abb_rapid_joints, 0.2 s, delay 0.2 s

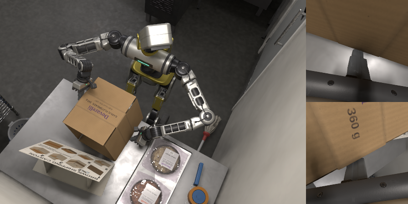R joints 72 52 -45 124 -113 105 -28, 453 -215 208, 53 3 -85, 85 -7 53, 0. L joints 76 56 -91 107 -88 43 -42, 469 126 17, 25 -58 -78, -97 -12 -22, 0. Torso joints 408. Base. Camera 904 363 1562, -42 -14 -90, -45 89 7
T_ROB_R: MoveAbsJ [71.8,51.5,-45.4,124.1,-112.6,105.0,-28.3], vmax, fine, tool0;
T_ROB_R: g_MoveTo 0.0;
T_ROB_L: MoveAbsJ [75.7,55.7,-91.4,106.6,-87.9,42.5,-42.0], vmax, fine, tool0;
T_ROB_L: g_MoveTo 0.0;
Set_torso [407.6];
Set_base [0.0,0.0,0.0];

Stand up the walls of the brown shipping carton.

T_ROB_R: MoveAbsJ [73.3,53.5,-50.2,125.4,-108.7,89.6,-27.6], vmax, fine, tool0;
T_ROB_L: MoveAbsJ [58.9,60.4,-76.2,104.5,-67.5,34.8,-78.8], vmax, fine, tool0;
T_ROB_L: g_MoveTo 12.1;
Set_base [-0.2,0.0,0.0];
